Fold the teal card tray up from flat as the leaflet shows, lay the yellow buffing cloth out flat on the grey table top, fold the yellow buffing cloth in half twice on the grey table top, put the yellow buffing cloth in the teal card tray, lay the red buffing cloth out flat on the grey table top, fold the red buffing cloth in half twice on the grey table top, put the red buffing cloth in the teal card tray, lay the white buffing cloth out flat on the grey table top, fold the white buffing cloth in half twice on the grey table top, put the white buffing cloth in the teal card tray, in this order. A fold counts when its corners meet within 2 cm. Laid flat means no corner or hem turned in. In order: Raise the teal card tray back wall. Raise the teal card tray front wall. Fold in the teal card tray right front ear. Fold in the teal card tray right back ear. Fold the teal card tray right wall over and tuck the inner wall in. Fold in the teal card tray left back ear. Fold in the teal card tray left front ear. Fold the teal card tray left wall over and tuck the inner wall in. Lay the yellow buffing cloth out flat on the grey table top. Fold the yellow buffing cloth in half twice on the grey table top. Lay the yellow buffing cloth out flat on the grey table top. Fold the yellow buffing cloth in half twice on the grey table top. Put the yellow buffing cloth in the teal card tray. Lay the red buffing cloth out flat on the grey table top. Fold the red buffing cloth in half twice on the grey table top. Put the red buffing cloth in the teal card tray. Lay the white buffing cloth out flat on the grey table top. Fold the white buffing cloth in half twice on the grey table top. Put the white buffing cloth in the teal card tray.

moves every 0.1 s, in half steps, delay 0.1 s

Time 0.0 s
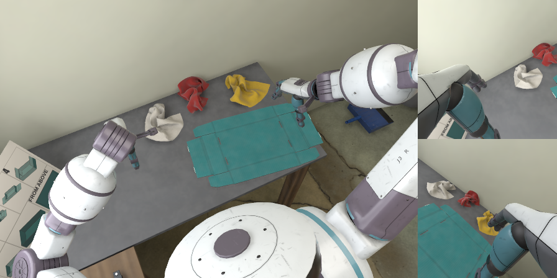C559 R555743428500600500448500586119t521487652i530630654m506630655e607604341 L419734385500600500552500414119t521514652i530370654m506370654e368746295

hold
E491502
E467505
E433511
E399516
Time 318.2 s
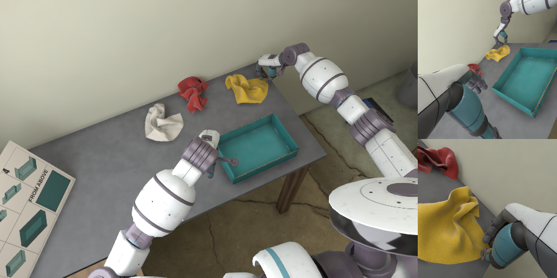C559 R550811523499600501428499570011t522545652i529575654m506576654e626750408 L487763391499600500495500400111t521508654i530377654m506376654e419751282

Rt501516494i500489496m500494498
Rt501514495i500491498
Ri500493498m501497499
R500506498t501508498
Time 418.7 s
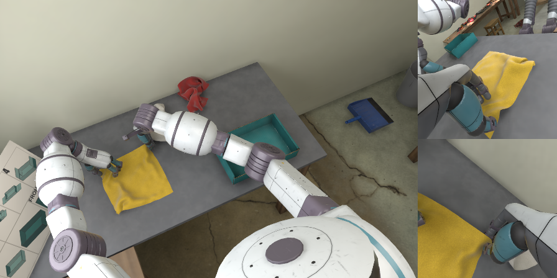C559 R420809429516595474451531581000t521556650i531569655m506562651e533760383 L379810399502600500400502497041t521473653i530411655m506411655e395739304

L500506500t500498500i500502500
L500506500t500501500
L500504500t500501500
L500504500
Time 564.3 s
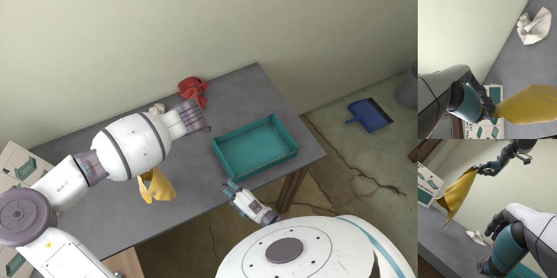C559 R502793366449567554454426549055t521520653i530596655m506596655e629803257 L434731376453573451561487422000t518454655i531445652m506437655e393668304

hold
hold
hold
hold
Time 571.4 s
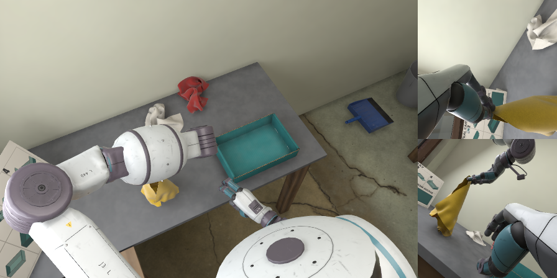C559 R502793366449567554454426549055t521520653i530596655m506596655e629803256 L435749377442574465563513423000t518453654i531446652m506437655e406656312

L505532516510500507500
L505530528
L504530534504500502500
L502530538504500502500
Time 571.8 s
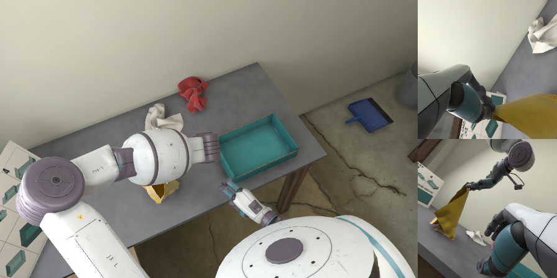C559 R502793366449567554454426549055t521520653i530596655m506596655e629803257 L436755381440573468562518424000t518453654i531446652m506437655e408659316

L503532536504500502500e520522529
L502532535504500502500
L503530536504500502500e512538525
L504534534503500504500
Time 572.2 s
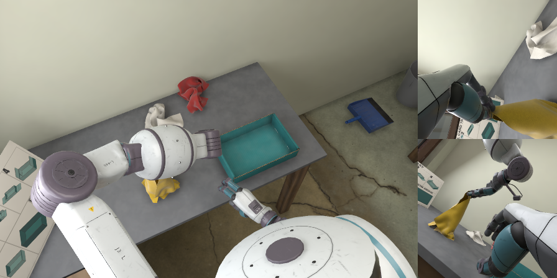C559 R502793366449567554454426549055t521520653i530596655m506596655e629803256 L437762390439573469562521425000t518453654i531446652m506437655e412666323

L504532534503502504500
L504530534504502502500
L504526527504500502500
L504518518
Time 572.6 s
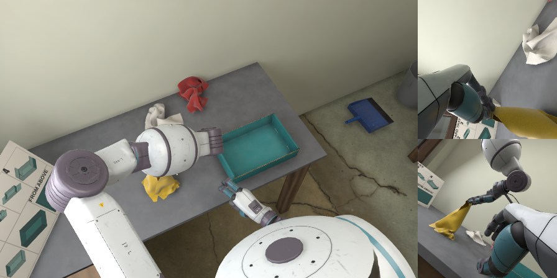C559 R502793366449567554454426549055t521520653i530596655m506596655e629803257 L437768396437572470562523425000t518453654i531446652m506437655e415672327

L502508508
hold
L500500500
hold
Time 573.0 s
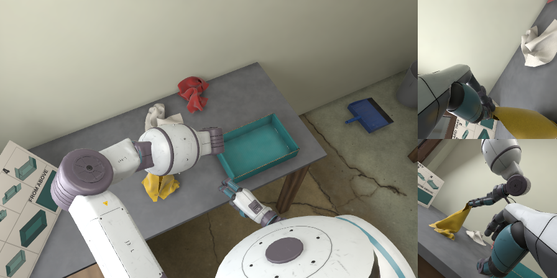C559 R502793366449567554454426549055t521520653i530596655m506596655e629803257 L438769398437572471562524425000t518453654i531446652m506437655e416674329

hold
hold
hold
hold
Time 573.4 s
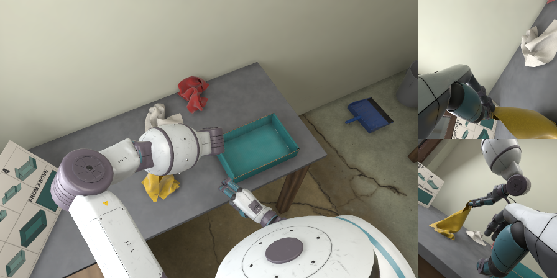C559 R502793366449567554454426549055t521520653i530596655m506596655e629803257 L438770398437572471562524425000t518453654i531446652m506437655e416674329

hold
hold
hold
hold
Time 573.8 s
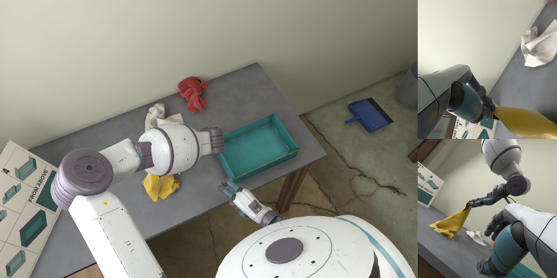C559 R502793366449567554454426549055t521520653i530596655m506596655e629803257 L438769398437572471562524425000t517453654i531446652m506437655e416674329

hold
hold
hold
hold
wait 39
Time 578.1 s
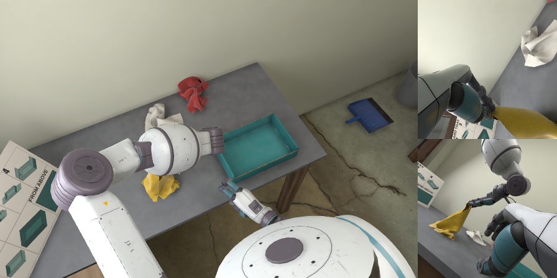C559 R502793366449567554454426549055t521520653i530596655m506596655e629803257 L438769398437572471562524425000t517453654i531446652m506437655e416674329

hold
hold
hold
hold
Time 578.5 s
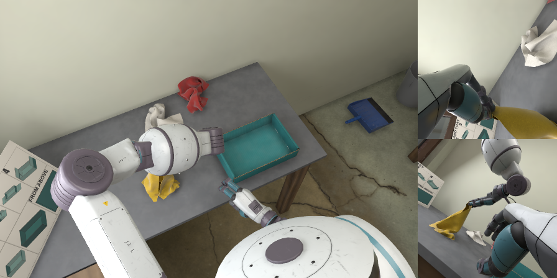C559 R502793366449567554454426549055t521520653i530596655m506596655e629803257 L438769398437572471562524425000t517453654i531446652m506437655e416674329

hold
hold
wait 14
R488498498501500494500i500499500
R471498495504500489500t500501500i500498500m500499500
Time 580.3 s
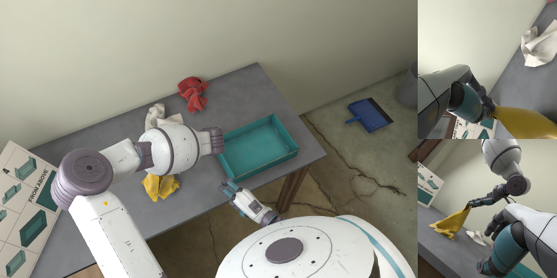C559 R502793366449568554453426549055t521520653i530596655m506596655e629803257 L438769398437572471562524425000t517453654i531446652m506437655e416674329

R452494497506498481500t501503500
R439494494507498474500t500501500
R433492493506498472500t500502500i500499500m500499500e433540557
R432492491506498472500t500505500i500496500m500498500e440536577
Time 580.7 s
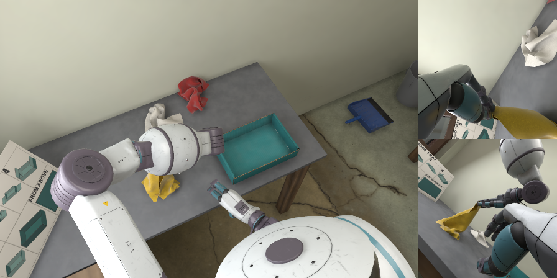C559 R491792366460572557442432545052t521522653i530594655m506595655e620809262 L438769398437572471562524425000t517453654i531446652m506437655e416674329

R435490490508498473500t500499500i500499500m500499500e444534590
R437492491508496473500t500503500i500497500m500498500e442530598
R437492491506496472500t500501500i500499500e434524596
R435494490506498472500m500499500e428518600
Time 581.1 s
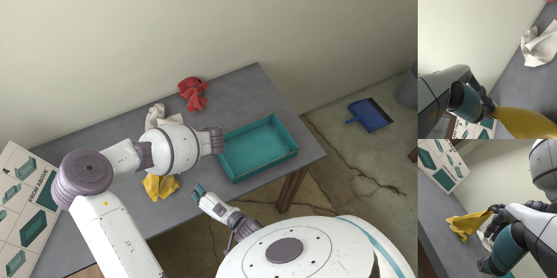C559 R478791364474575561429443540047t521524653i530591655m506593655e607816279 L438769398437572471562524425000t517453654i531446652m506437655e416674329

R435494490506498472500t500506499i500495499m500497499e421514596
R434494492505498473500t500502500i500498500m500497500e420508605
R433496493505498473500t500502500i500499500m500499500e421498616
R435502494506498472500t500504500i500497500m500498500e420488623
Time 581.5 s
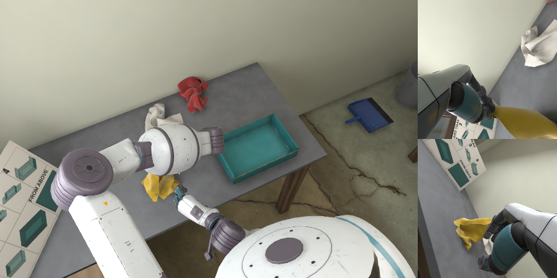C559 R465790362489575565418456537040t521528653i530588654m506590654e591819299 L438769398437572471562524425000t517453654i531446652m506437655e416674329

R433510498506496472500t500501500i500499500m500498500e419478620
R430518503506496472500t500502500i500498500e416478591
R429524509506498472500t500499500i500500501
R429528509506498472500t500501500i500499500
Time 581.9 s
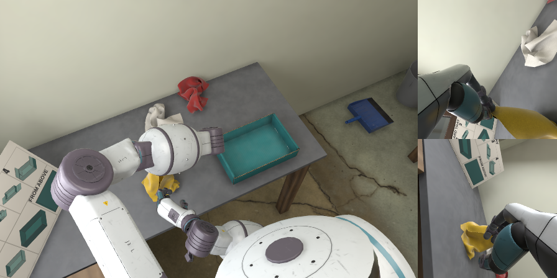C559 R451792363504572569410473534037t522530653i530586654m506588654e574816323 L438770398437572471562524425000t517453654i531446652m506437655e416674329

R432526508505498473500t500504499i500497499m500498499e419484520
R440524510504498475500t500499500i500499499m500501500
R459526517505498482500t500501500i500498500m500499500
R479528523503498490500t500504500i500497500m500499500
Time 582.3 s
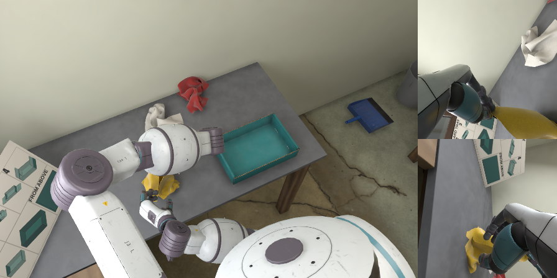C559 R438798365517567572406489532034t522531653i530584654m506587654e556813327 L438769398437572471562524425000t517453654i531446652m506437655e416674329

R495522522t501507499i500496500m500498500
R501514519t500498501i500503501
R501510510
hold
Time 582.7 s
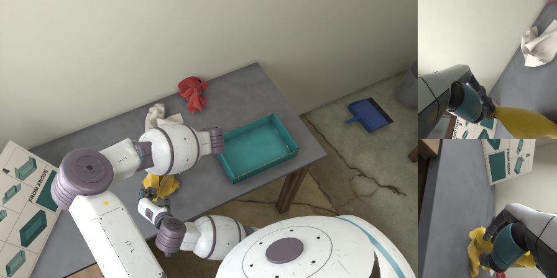C559 R437802369519565573406492532031t522534653i530584655m506586654e555812329 L438769398437572471562524425000t517453654i531446652m506437655e416674329

R500500500i500501500
hold
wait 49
R500504504
R501508512
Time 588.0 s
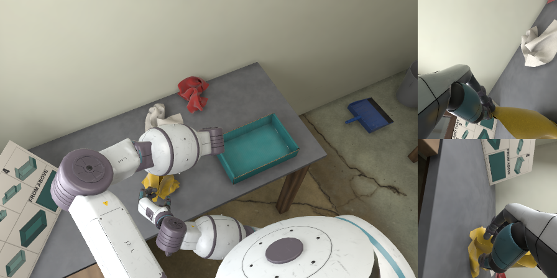C559 R437802370518566573406491532034t522531654i530586655m506586654e556812329 L438769398437572471562524425000t517453654i531446652m506437655e416674329

R503512520
R503514524
R505514525
R504514522
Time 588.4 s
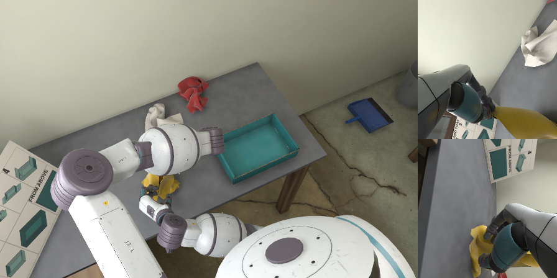C559 R438805373519566573406491532034t522531654i530586655m506586654e557812330 L438769398437572471562524425000t517453654i531446652m506437655e416674329

R504512518
R502510513t500503500i500497500
R499506506t500502500i500499500
R496502503t500506499i500496499m500499500
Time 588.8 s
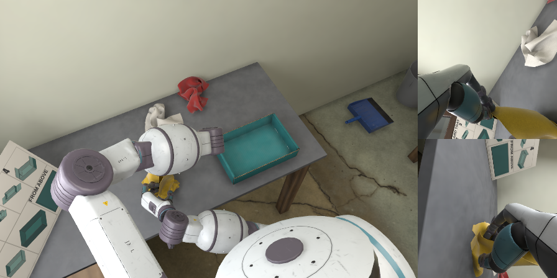C559 R438807377518566573406491532034t522531654i530585655m506586654e559811332 L438769398437572471562524425000t517453654i531446652m506437655e416674329

R495500502t500502500i500497500m500500501
R495500502t500504500i500495500m500496501
R495498502t500504500i500496500m500493500
R493498501t500504500i500494500
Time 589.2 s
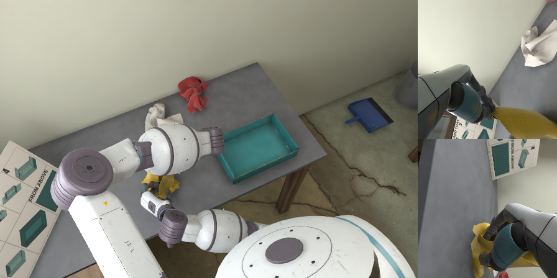C559 R437807378518566573406491532027t522536653i530581655m506585655e559811332 L438769398437572471562524425000t517453654i531446652m506437655e416674329

R493500501t500504500i500495500m500494500
R493500501t500504500i500495500m500495500
R495500502t499504500i500494500m500495500
R495500502t499504500i500495500m500495500
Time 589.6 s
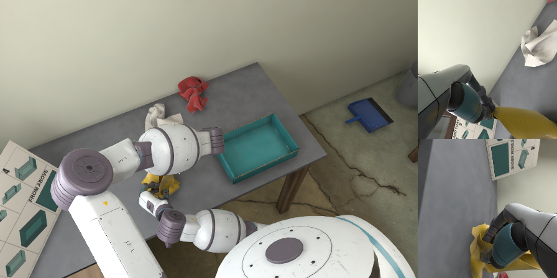C559 R436807378518566573406491532014t522541653i530574655m506576655e557811332 L438769398437572471562524425000t517453654i531446652m506437655e416674329

Rt500504500i500494500m500495500
Rt500505500i500494500m500495500
Rt500505500i500494500m500495500
Rt500505500i500493499m500495500
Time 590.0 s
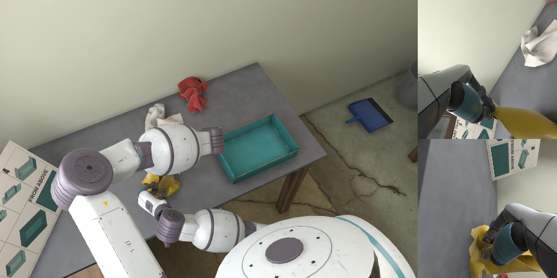C559 R435807378518566573406491532002t521546653i530567655m506570655e556811332 L438769398437572471562524425000t517453654i531446652m506437655e416674329

Rt500506500m500495500
Rt500507500m500494500
R500502500498500499500t501509498i500493498m500498499
Rt502519493i499487495m500494497
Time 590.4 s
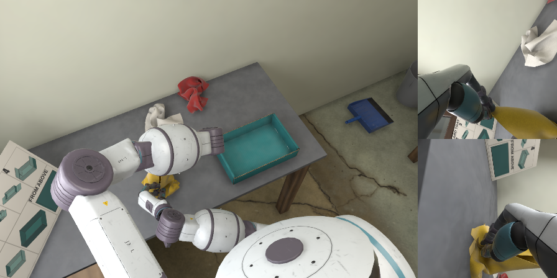C559 R435807378518566573406491532000t521548655i530564655m506564656e556811332 L438769398437572471562524425000t517453654i531446652m506437655e416674329

Rt503529488i498481492m501491495
Rt503531487i498479491m501491495
hold
hold
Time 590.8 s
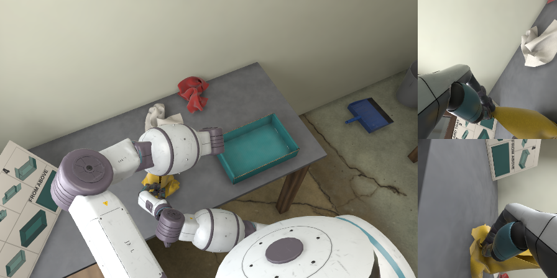C559 R435807378519566573405492532000t519549654i527564655m506562654e556811332 L438769398437572471562524425000t517453654i531446652m506437655e416674329

R504496497500498500500
R508490493500494500500e516498513
R517484489502488501500
R525478484502484501500
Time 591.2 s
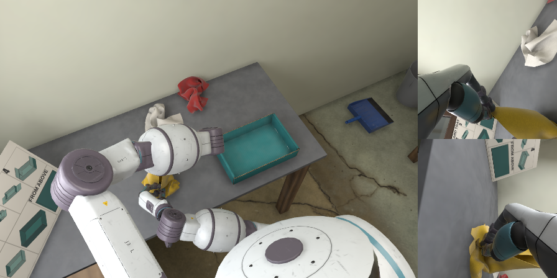C559 R436807377517566573405492530000t521550654i531563655m506563654e558811333 L438770398437572471562524425000t517453654i531446652m506437655e416674329

R528474481500482500500
R528472479500482500500
R525476484500484500500
R518480487500488500500
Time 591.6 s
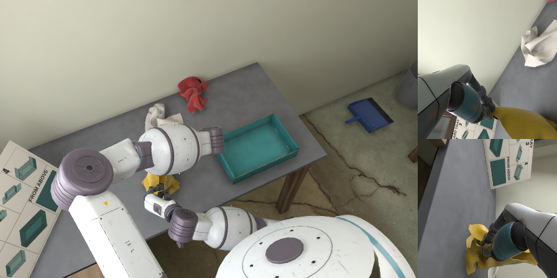C559 R441801373508565575402491518000t521550654i531562655m506563654e566810336 L438769398437572471562524425000t517453654i531446652m506437655e416674329

R510488494500492500500
hold
hold
hold
